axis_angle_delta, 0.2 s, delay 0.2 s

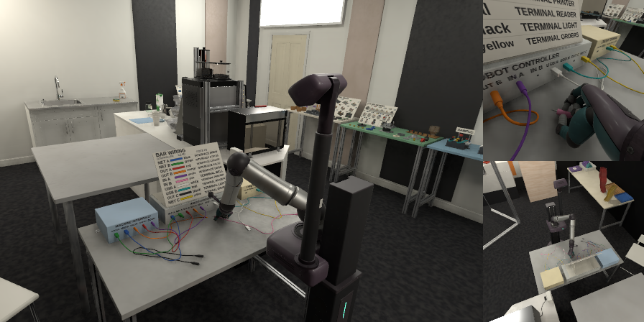R 628 81 5, 41 24 -88, 51 -86 0, 0, tips 18 35 106, 19 56 107, 7 44 66, -10 41 58, -22 40 53. Base. Camera -609 924 901, 73 -59 -34, -62 -79 4

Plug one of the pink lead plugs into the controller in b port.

position: 0.2 0.1 2.0; rotation: -0.88 -0.26 0.40 0.1; gripper: 0.0; thumb: 0.1 0.5 -0.3; index: 0.1 -0.5 -0.3; middle: 0.0 0.0 -0.2; ring: 0.0 0.1 -0.1; little: 0.0 0.1 -0.2
base: 0.0 0.0 0.0
